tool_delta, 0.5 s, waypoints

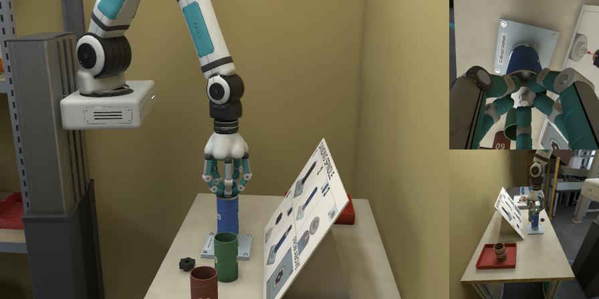R -2 457 1174, 0 100 0, 65 0 -76, 22, tips 0 -19 145, 19 -6 145, 11 15 145, -12 16 145, -19 -6 145. Camera 619, 0 29 96, 100 2 0

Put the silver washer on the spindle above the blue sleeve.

R498501481500500500515t500491500i509497500m506507500r495507500l491497500
